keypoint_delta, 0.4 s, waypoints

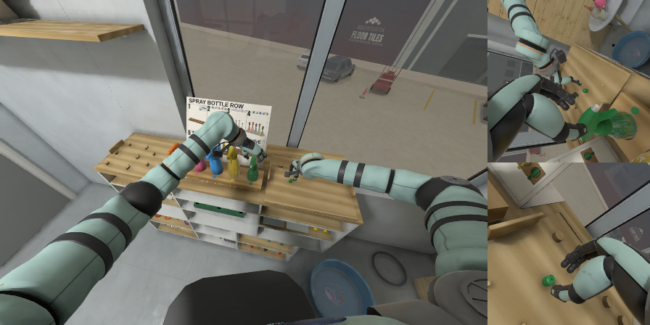R 226 581 457, 0 100 0, 6 0 100, 29, tips 12 18 104, 20 60 105, 6 60 105. L 39 449 436, 9 94 34, -97 0 25, 33, tips 13 -17 104, 17 -63 106, 4 -62 105. Base. Head -6 45. Camera 633, 0 73 68, 100 0 0

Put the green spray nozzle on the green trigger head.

R500501500499501504499501495t500499500i500500500m500500500 L500502500495499502504499499t500500500i500500500 E499500
